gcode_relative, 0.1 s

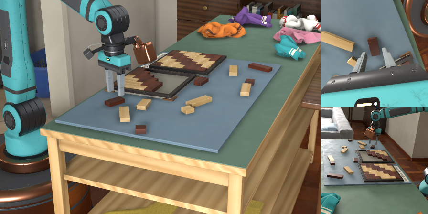R 525 -282 56, 0 1 -100, -80 60 1, 45. Camera 938 -1744 612, -17 91 -38, 98 18 -1

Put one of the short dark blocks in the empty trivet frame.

G4 P0
